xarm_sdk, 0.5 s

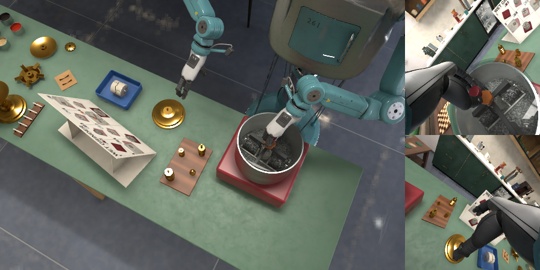R 431 -334 322, 0 -1 -100, 97 -23 0, 96, tips 16 -12 123, 21 106 124, 4 107 125. L 478 -6 303, 0 0 -100, -96 29 0, 23, tips 15 -26 124, 21 -65 125, 4 -64 125. Base. Camera 987 14 1360, -35 -20 -92, -47 88 -2
right.set_servo_cartesian([431.4, -333.7, 322.3, -180.0, 0.3, 76.9])
right.set_gripper_position(850)
right.move_thumb(15.6, -12.3, 122.9)
right.move_index(20.7, 106.0, 124.1)
right.move_middle(4.2, 106.6, 125.0)
left.set_servo_cartesian([477.7, -6.0, 302.8, 179.9, 0.3, -106.8])
left.set_gripper_position(208)
left.move_thumb(14.9, -26.0, 124.2)
left.move_index(20.6, -64.8, 125.2)
left.move_middle(3.8, -64.3, 125.0)
base.move(0.0, 0.0, 0.0)

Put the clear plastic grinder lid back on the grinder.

right.set_servo_cartesian([431.4, -333.8, 322.3, -180.0, 0.4, 76.9])
right.move_thumb(15.7, -12.5, 123.4)
right.move_index(20.9, 105.7, 124.6)
right.move_middle(4.3, 106.1, 124.8)
left.set_servo_cartesian([477.7, -6.3, 286.3, 179.9, 0.3, -106.8])
left.set_gripper_position(75)
left.move_thumb(17.1, -50.4, 116.1)
left.move_index(20.0, -48.4, 119.3)
left.move_middle(4.3, -56.5, 122.1)
base.move(0.1, -0.1, 0.0)
